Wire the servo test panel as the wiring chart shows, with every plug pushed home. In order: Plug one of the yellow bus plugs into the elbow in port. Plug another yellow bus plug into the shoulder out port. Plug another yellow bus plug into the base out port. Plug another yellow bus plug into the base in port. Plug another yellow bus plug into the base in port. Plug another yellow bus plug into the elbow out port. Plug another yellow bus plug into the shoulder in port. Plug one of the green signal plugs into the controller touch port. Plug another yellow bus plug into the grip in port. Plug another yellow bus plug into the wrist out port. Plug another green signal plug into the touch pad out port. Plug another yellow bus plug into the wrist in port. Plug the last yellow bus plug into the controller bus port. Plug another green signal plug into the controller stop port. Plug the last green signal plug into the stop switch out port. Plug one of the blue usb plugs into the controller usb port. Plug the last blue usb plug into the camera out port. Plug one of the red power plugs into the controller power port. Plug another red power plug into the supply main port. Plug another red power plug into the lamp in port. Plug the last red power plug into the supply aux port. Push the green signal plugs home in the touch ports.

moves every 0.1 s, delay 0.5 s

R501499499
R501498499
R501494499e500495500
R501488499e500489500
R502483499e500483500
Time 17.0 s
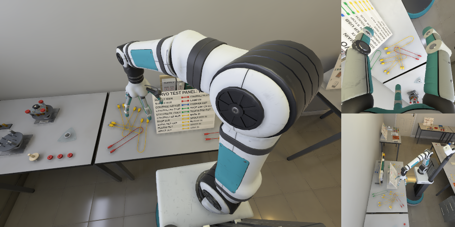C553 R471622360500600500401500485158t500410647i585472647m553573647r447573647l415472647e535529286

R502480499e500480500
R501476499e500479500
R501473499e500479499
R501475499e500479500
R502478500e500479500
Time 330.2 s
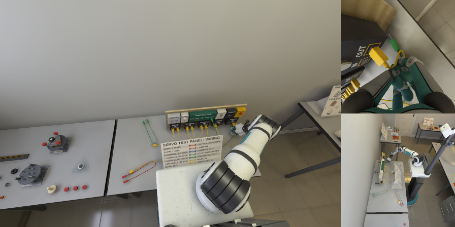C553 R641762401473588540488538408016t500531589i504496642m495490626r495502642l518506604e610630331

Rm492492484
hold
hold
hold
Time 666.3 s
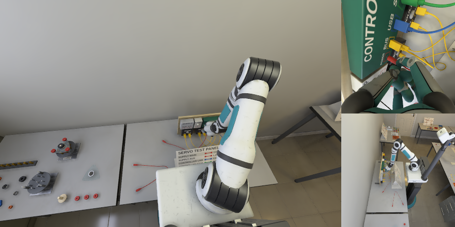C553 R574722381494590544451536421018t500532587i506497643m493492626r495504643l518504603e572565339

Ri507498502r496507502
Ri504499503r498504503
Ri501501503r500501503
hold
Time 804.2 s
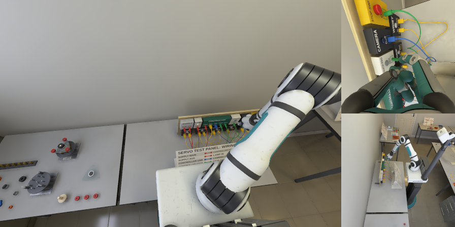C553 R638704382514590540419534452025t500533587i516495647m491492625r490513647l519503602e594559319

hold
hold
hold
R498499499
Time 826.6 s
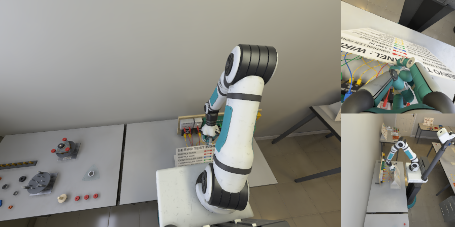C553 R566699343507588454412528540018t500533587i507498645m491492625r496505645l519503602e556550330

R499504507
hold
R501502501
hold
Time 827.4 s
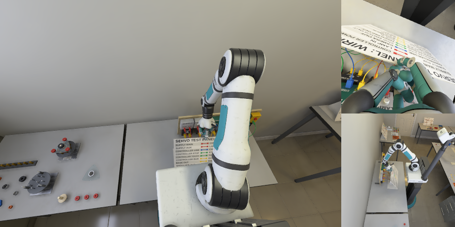C553 R564700355507588453413528540017t500532587i509498646m491492625r498505644l519503602e554556336

Ri501499498r497504501
Ri510497501r494508501
Rr494508501
Ri510497500r494508500
R500500498i508497500r494508501
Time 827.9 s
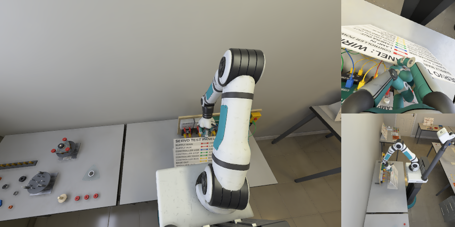C553 R564700356507588453413528540017t500532588i509498646m491492625r498505644l519503602e554556336

R500500498i504499500r496505501
Ri500499501r498502502
hold
Rr500500501
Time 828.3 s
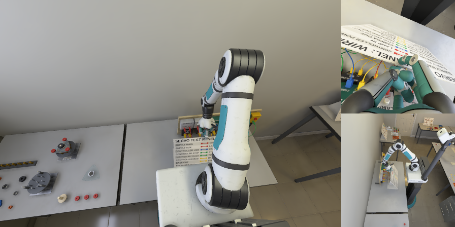C553 R564701355507588453413528540022t500532587i515496646m491492625r494510644l519503602e554556336

hold
Rr499500500
hold
R501498500
R500490503501501500500
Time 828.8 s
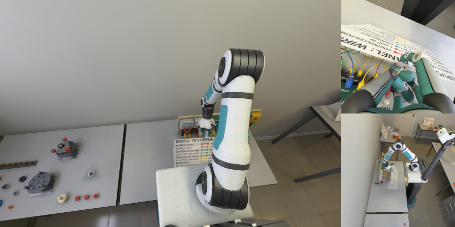C553 R564701355507588454413527540027t500532587i520494646m491492625r489517646l518503602e554556336

R500481504502503500500
R501471496
R502463485
R503460474499500500500
R504461467498499500500
R504466466498498500500
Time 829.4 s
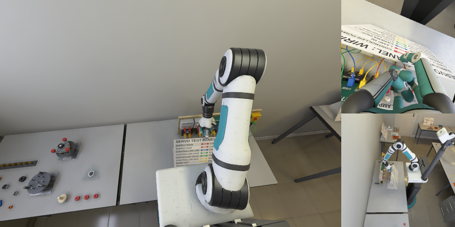C553 R564698356506589454413527541028t500533587i520494646m491492625r488517646l519503602e554555335

R503471468
R503477475499499500500
R503483481
R502491490
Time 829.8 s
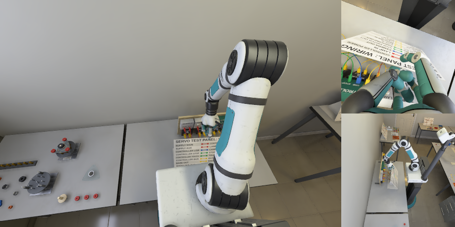C553 R564683349506589455414527542027t500532587i520494646m491492625r488517646l519503602e554544323

hold
hold
hold
hold
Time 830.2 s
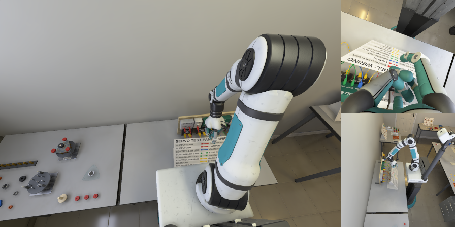C553 R566671337507589454413527540028t500533587i520494646m491492625r488517646l519503602e552535307

hold
Ri512496500m505503508r493510500l499502508
Rm512513515l494501513
Ri513496501m511510511r492511501l488499518
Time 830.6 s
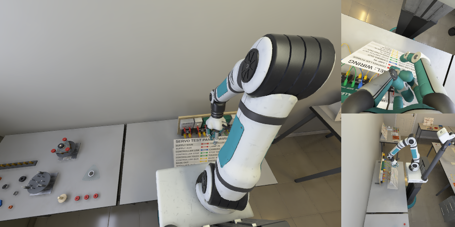C553 R566670335507588454413528540028t500532587i520494646m491492625r488517646l518503602e552533303

Ri515495501m510511507r491513501l486499517
Ri516495501m509511506r490513501l485497516
Ri516495500m509512505r490513500l484496515
Ri516495499m509513505r490513499l483495514
Ri513496499m509513504r492511499l482494513
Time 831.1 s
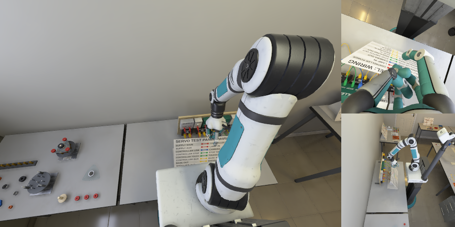C553 R566670335507588453413528540026t500530595i529491646m498498635r483524646l516503613e552533304

Rm510513504l482494511
Rm510513503l482494508
Rm510513502l483495505
Rm510514501l484495503
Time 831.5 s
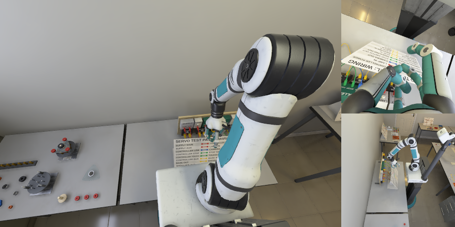C553 R566670335507588453413528540045t500528600i546485647m509512642r472538647l499500631e552533304

Rt500496511i512496500m506509500r493511500l492497502
Rt500484530i510497501m513518501r494509501l483494502
Rt500472538i509497501m514519500r494508501l478493503
Rt500480518i506498501m513517500r496506501l477493502
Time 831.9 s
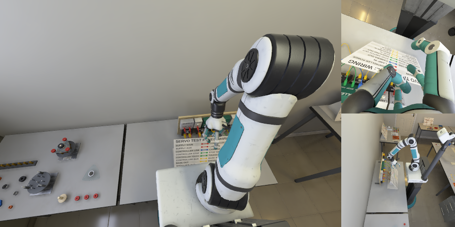C553 R566670335507588453413528540064t500528600i556482646m520527647r466547646l478493644e552533304

Rt500480511i506498501m509512500r496506501l477493501
Rt500469516i506498501m506509501r496506501l480494500
Rt500455522i507498500m505507500r496506500l484495499
Rt500452516i507498500m505507500r495506500l488496499
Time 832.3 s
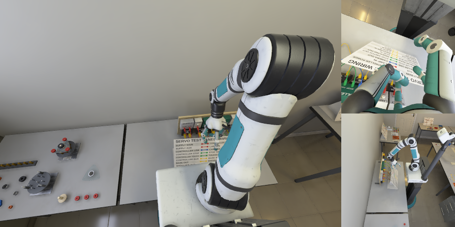C553 R566670335507588453413528540079t500520620i565479647m531543648r460555647l462487647e552533304

Rt500454505i507497499m505507499r495506499l490496499
Rt500460497i507497499m505507499r495506499l492497499
Rt500464492i507497499m505507499r496505499l492497499
Rt500474492m504506499l493498499
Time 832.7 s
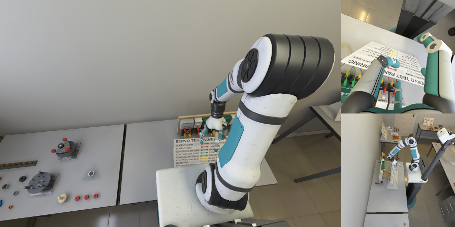C553 R566670335507588453413528540094t500487644i573477648m543560649r455563648l434479649e552533304

Rm503504499l493498499
Rt500495498
hold
hold
